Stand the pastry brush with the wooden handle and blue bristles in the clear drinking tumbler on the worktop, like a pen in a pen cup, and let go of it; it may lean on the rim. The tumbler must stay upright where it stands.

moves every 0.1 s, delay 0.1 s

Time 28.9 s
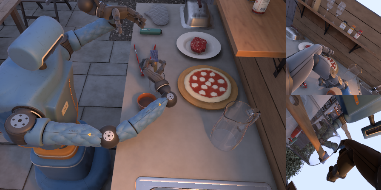C550 R513667445521465591402496522029t517515608i527578609m506543574r487540567e465690353 L489626450556534424420500441096t517513622i529394624m506393625r482393621e460662523

R492478469
R494472469
R495469471
R497471477
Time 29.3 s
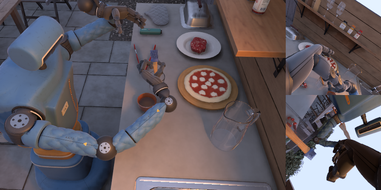C550 R511656432521465591402496522029t517515608i527578609m506543574r487540567e464687341 L489626450556534424420500441096t517513622i529394624m506393625r482393621e460662523

R498476484
R498485492
hold
hold
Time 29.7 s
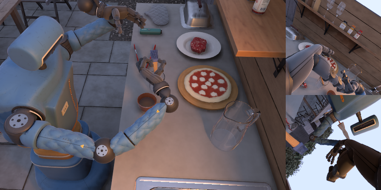C550 R510650428521465591402496521029t517515608i527578609m506543574r487540567e463684338 L489626450556534424420500441096t517513622i529394624m506393625r482393621e460662523

hold
hold
hold
R499499500
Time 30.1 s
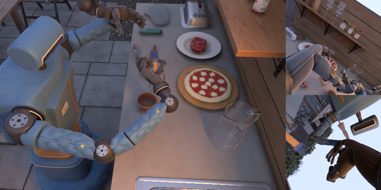C550 R510650428521465591402496521029t517515608i527578609m506543574r487540567e463684338 L489626450556534424420500441096t517513622i529394624m506393625r482393621e460662523

hold
hold
hold
hold
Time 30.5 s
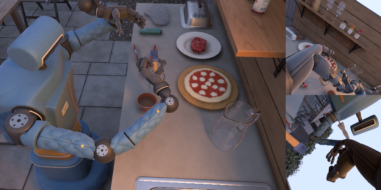C550 R511650428521465591402496521029t517515608i527578609m506543574r487540567e463684339 L489626450556534424420500441096t517513622i529394624m506393625r482393621e460662523

hold
hold
hold
hold
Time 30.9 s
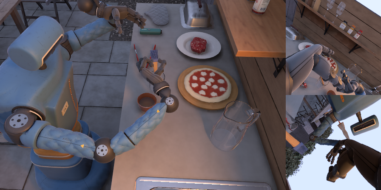C550 R511650428521465591402496521029t517515608i527578609m506543574r487540567e463684339 L489626450556534424420500441096t517513622i529394624m506393625r482393621e460662523

hold
hold
hold
hold
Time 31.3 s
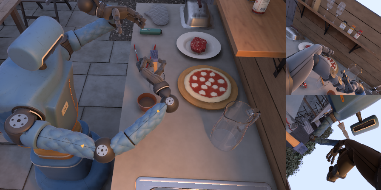C550 R511650428521465591402496521029t517515608i527578609m506543574r487540567e463684339 L489626450556534424420500441096t517513622i529394624m506393625r482393621e460662523

hold
hold
hold
hold
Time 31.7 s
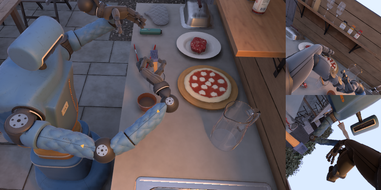C550 R511650428521465591402496521029t517515608i527578609m506543574r487540567e463684339 L489626450556534424420500441096t517513622i529394624m506393625r482393621e460662523

done
